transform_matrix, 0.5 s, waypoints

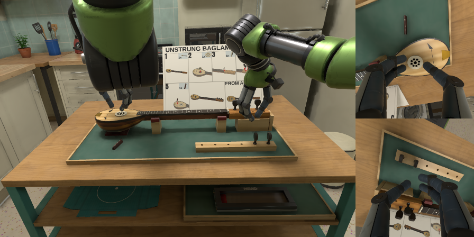R 516 -27 996, -2 5 -100, -43 90 5, 15, tips 0 -16 145, 12 15 147, -12 16 147. L 599 411 1005, 0 0 -100, 35 94 0, 34, tips 0 26 145, 12 -25 146, -12 -25 147. Base. Camera -102 162 1289, 90 6 -44, 4 -100 -5
right matrix: -0.902 -0.432 -0.017 0.516 -0.432 0.901 0.047 -0.027 -0.005 0.050 -0.999 0.996; gripper: 0.015; thumb: 0.000 -0.016 0.145; index: 0.012 0.015 0.147; middle: -0.012 0.016 0.147
left matrix: -0.935 0.354 -0.002 0.599 0.354 0.935 -0.001 0.411 0.001 -0.002 -1.000 1.005; gripper: 0.034; thumb: 0.000 0.026 0.145; index: 0.012 -0.025 0.146; middle: -0.012 -0.025 0.147
base: 0.000 0.000 0.000

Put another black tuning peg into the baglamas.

right matrix: -1.000 -0.026 0.000 0.485 -0.026 0.998 0.049 -0.032 -0.002 0.049 -0.999 0.965; middle: -0.012 0.015 0.146
left matrix: -0.935 0.354 -0.002 0.599 0.354 0.935 -0.001 0.410 0.001 -0.001 -1.000 1.005
